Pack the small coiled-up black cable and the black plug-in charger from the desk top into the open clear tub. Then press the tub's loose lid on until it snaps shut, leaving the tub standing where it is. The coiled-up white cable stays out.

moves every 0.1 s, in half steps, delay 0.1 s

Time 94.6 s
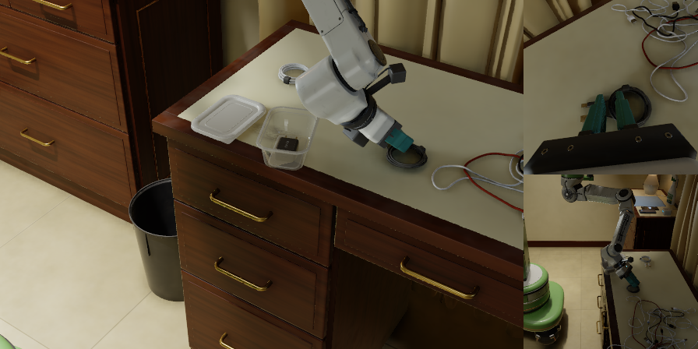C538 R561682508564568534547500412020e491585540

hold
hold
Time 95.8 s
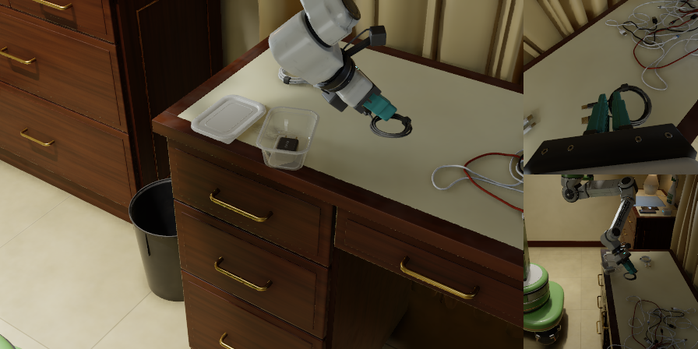C538 R551665508569569523532500405012e485571549

R415502500500538500500e449502574
R415506500500538500500e450502567
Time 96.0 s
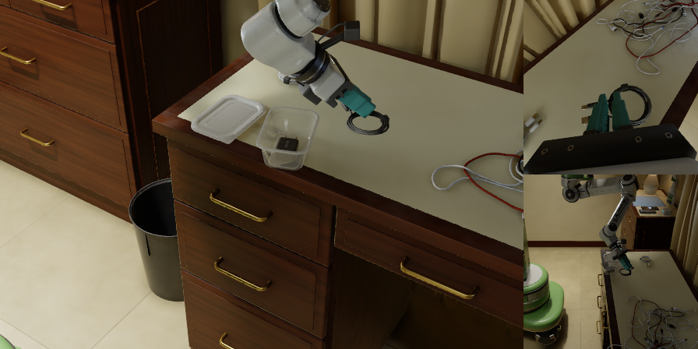C538 R542665508571569514519500402012e480569557

R415504498500538500500
R415506500500538500500
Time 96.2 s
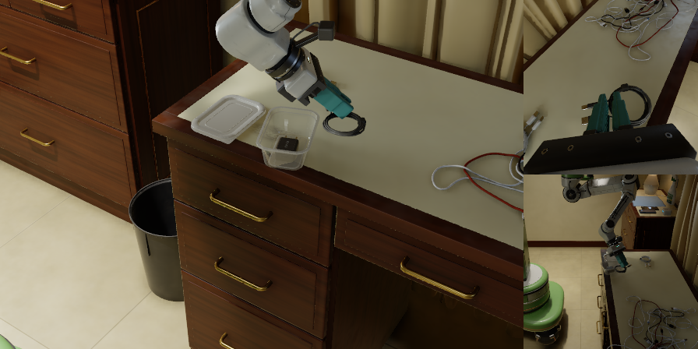C538 R533665508573569504505500400012e474569564

R418508502500536500500e446496554
R425506499500532500500e443512557
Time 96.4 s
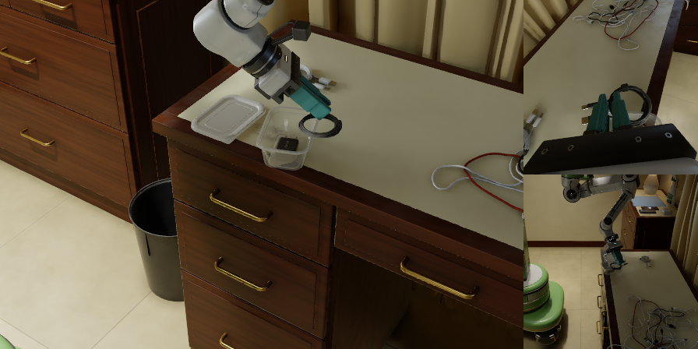C538 R524666508573569494492500400012e469568569

R444504499498524501500e450512547
R465502499498516501500e469502525
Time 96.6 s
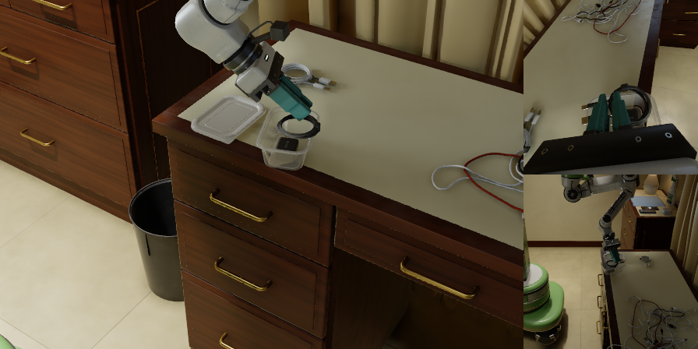C538 R516666508571569486481500402012e463569575

R484500500e488496508
Re495502503
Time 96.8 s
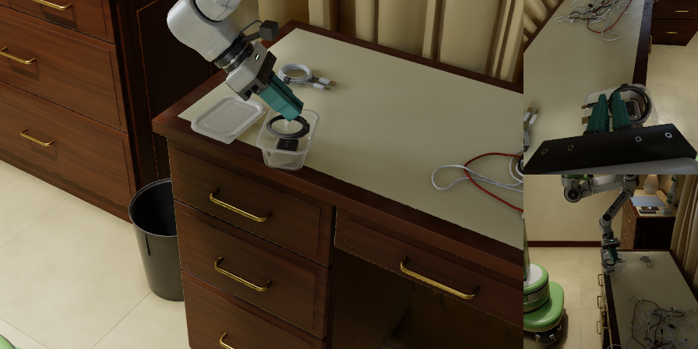C538 R513667508571569482476500403012e459569578

R500500500
hold
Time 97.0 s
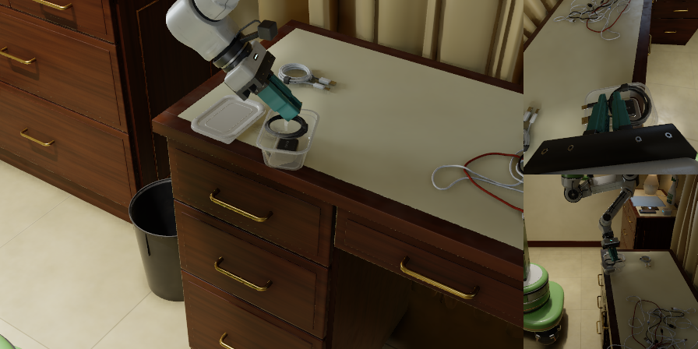C538 R513667509571569482476500403012e459569579

hold
hold
R500510500500504500500
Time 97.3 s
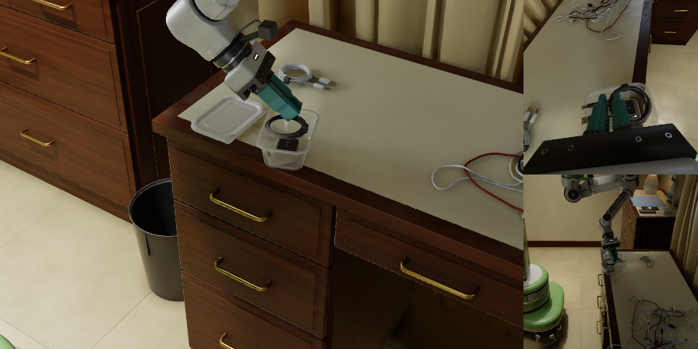C538 R513667508570569482476500403012e459569579

R501520498502506499500
R502528499502508499500
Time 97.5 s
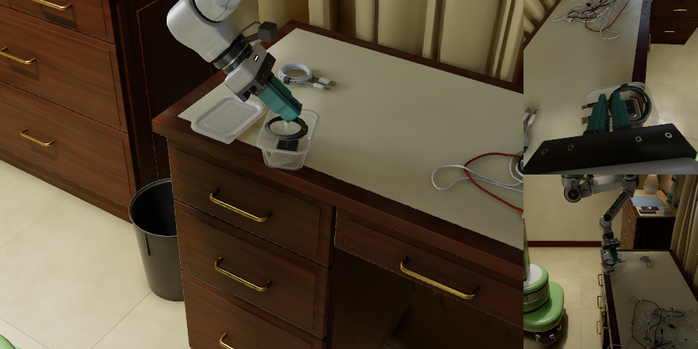C538 R513668508570569481474500403012e459570579

R502530499500506500500
R500528500500504500500
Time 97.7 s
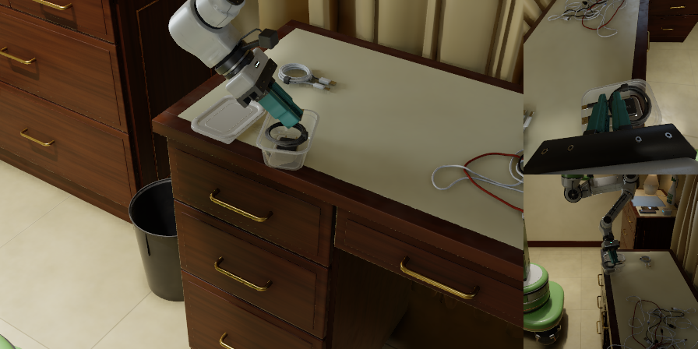C538 R514671508570569480472501404012e459572579

R500522500500502500514
R500512500500500500506
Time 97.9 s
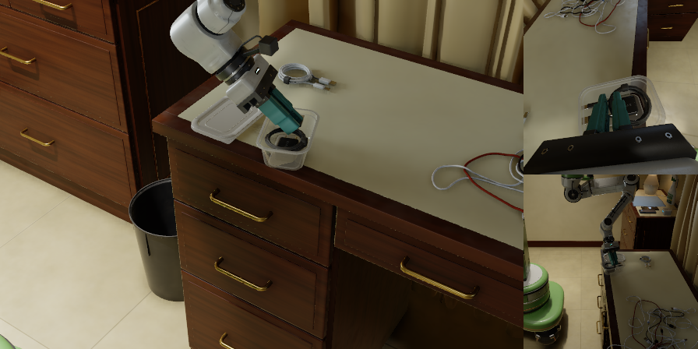C538 R514674508570569479471500404012e460575580

hold
hold
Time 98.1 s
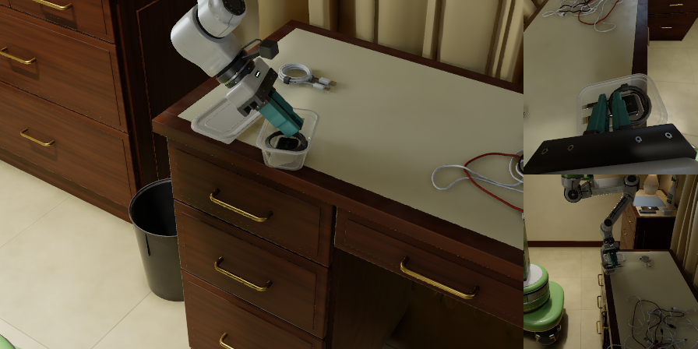C538 R514675508570569479471500404012e460577580

hold
hold
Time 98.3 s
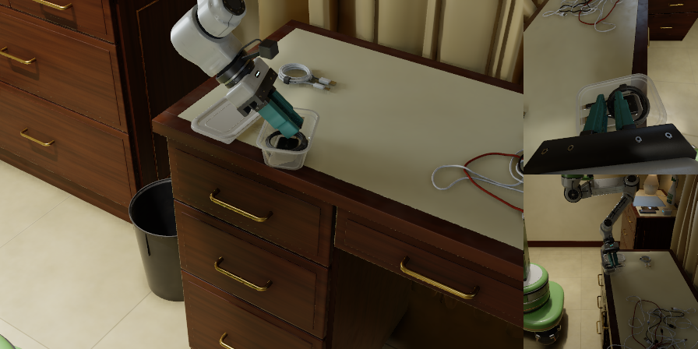C538 R514675508570569479471500404018e460577580

hold
hold
R500496500
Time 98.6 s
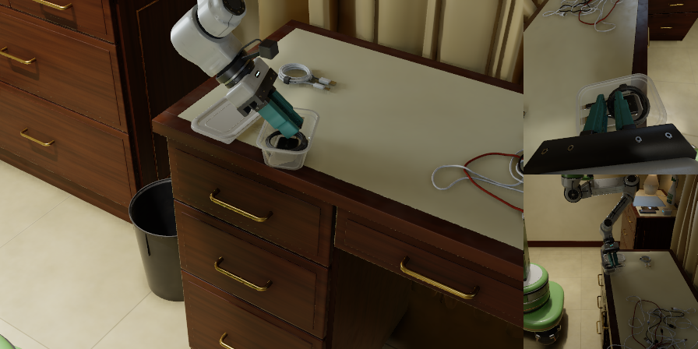C538 R514675508570569479471500404018e460577580

R500484500e500482500
R499468498e500466500
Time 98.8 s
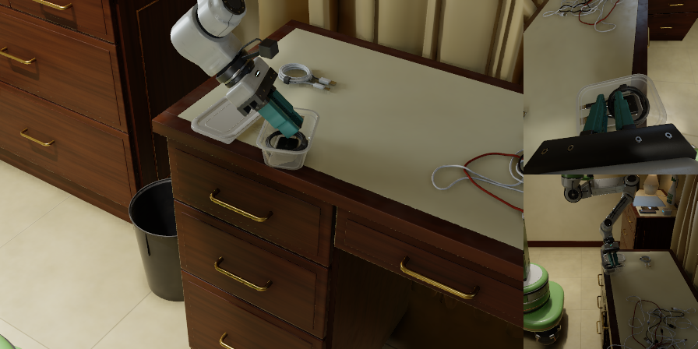C538 R514675508570569479471500404018e460577580

R499454498e499452498
R500456500e499456498
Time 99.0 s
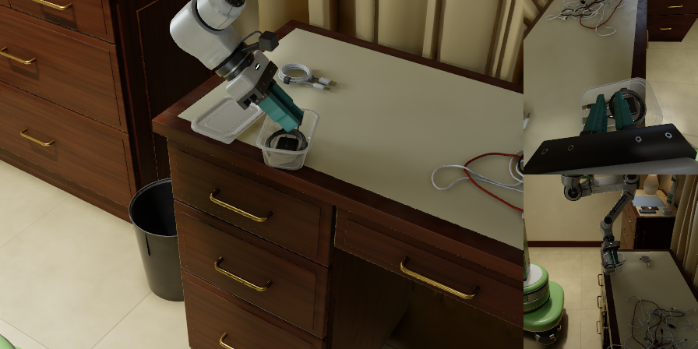C538 R514670508569569479471500404018e460573580

R500460500e500460500
R500462500e501462502
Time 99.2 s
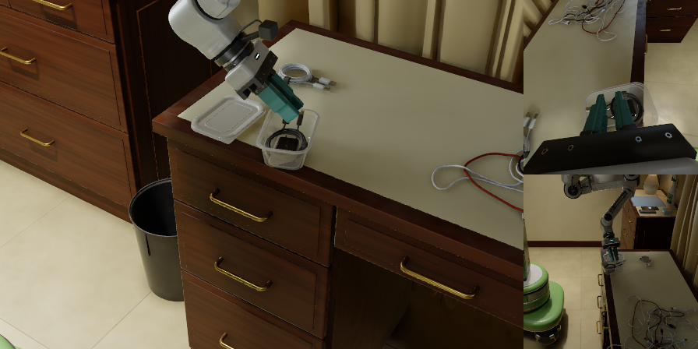C538 R514666508569569479471500404018e460568580

R500456500e500456500
R500456500e500458500
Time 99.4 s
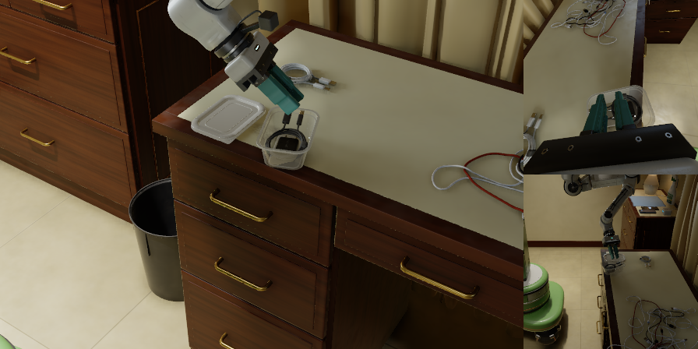C538 R514661508569569479471500404018e460564580

R500458500e500458500
R500460500e500460500
